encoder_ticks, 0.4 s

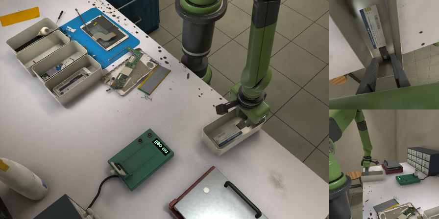R joints -62 50 112 16 26 44, 142 344 789, -15 3 -99, -15 -99 0, 32. Camera 590 506 1533, -33 -40 -85, -75 66 -2
1338,2620,3319,2225,2339,2548,32

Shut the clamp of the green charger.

1408,2533,3302,2079,2448,2558,32
